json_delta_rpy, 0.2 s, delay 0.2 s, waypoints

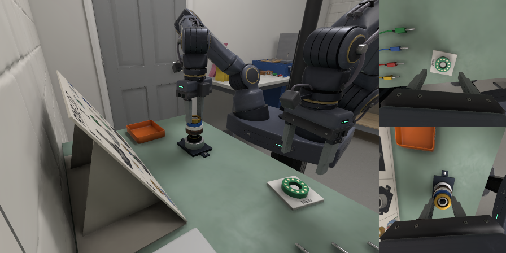R 464 -118 993, 0 -1 -100, -100 -5 0, 41. L 442 203 983, -1 0 -100, -35 -94 0, 79. Base. Camera 875 302 1223, -62 -67 -41, -73 68 0

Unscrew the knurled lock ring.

{"right": {"position": {"x": -0.6, "y": -0.1, "z": 0.2}, "rotation": {"roll": 0.3, "pitch": 0.5, "yaw": 53.7}, "grip": 0.32}, "left": {"position": {"x": -0.1, "y": 0.1, "z": -0.3}, "rotation": {"roll": 0.0, "pitch": 0.0, "yaw": 0.6}}, "base": {"forward": 0.1, "left": 0.0, "turn_left": 0.0}}
